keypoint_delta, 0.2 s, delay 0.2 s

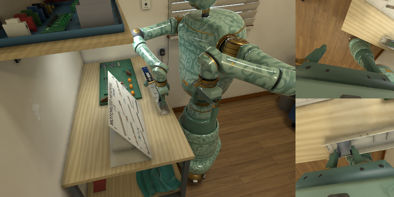R 45 683 848, 3 100 0, -24 1 97, 39. L 194 487 543, 0 100 -1, -37 1 93, 110. Base. Camera 735, -4 61 79, 100 6 0

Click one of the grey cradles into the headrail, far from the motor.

R501514500497501510502501490 L500500500 B500500500
